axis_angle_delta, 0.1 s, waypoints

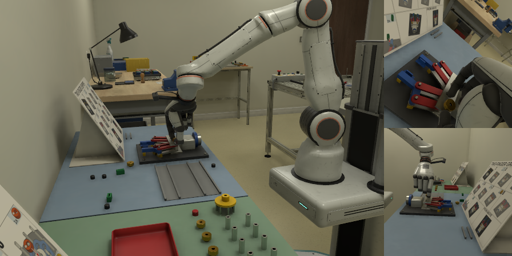R 484 -274 871, 0 0 -100, 1 -100 0, 18, tips 25 39 154, 25 93 156, 9 62 95, -14 59 82, -31 59 75. Base. Camera 765 870 1264, -28 -92 -28, -96 29 -2

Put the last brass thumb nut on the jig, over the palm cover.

position: 0.0 0.0 -0.1; rotation: 0.09 -0.34 0.94 0.9; gripper: 1.8; thumb: -0.1 0.1 0.1; index: -0.1 0.1 0.1; middle: -0.1 0.0 0.9; ring: 0.0 -0.1 0.3; little: 0.1 -0.3 0.7
base: 0.0 0.0 0.0
